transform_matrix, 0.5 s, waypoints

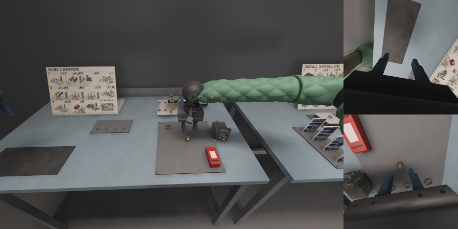R 616 -82 76, 1 0 -100, -5 100 0, 42. L 526 638 216, 0 0 -100, 100 6 0, 62. Base. Head 0 38. Camera 145 3 539, 79 0 -62, 0 -100 0
right matrix: -0.999 -0.048 0.006 0.616 -0.048 0.999 0.003 -0.082 -0.006 0.003 -1.000 0.076; gripper: 0.042
left matrix: -0.058 0.998 0.001 0.526 0.998 0.058 -0.004 0.638 -0.004 0.001 -1.000 0.216; gripper: 0.062
base: 0.000 0.000 0.000
head: -0.003 0.658

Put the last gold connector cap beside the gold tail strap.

right matrix: -0.999 -0.040 0.001 0.615 -0.040 0.999 0.001 -0.084 -0.001 0.001 -1.000 0.020
left matrix: -0.058 0.998 0.000 0.527 0.998 0.058 -0.004 0.638 -0.004 0.000 -1.000 0.215
